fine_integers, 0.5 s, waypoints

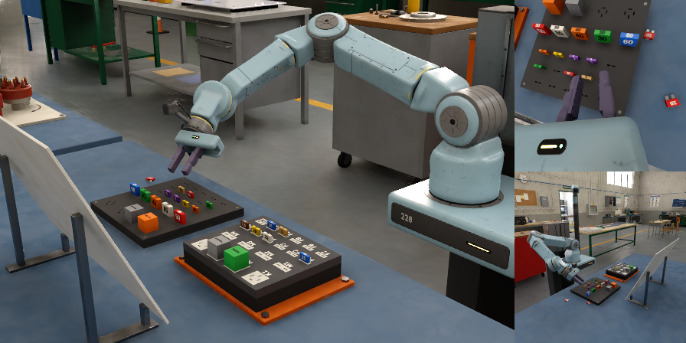R 562 -371 65, 77 31 -55, 38 -93 0, 26. Base. Camera 1204 792 537, -56 -75 -35, -80 60 -2
56180,-37111,6525,-25712,-5024,-13775,2589,0,0,0

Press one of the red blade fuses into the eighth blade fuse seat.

56352,-48348,4149,-25066,-6339,-13201,2589,1,16,-1
